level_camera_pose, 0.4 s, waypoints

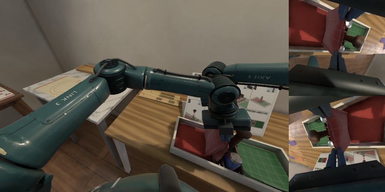R 330 331 284, 38 90 -22, -83 43 36, 7. L 290 331 184, 42 90 -13, 82 -44 -36, 2. Base. Camera 506, 0 61 79, 100 0 0
R583583321538590478417543536007 L573583296542590487582456464002 B500500500

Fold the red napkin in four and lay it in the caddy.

R587584319539590479417544534000 L577583294542590488583456466000
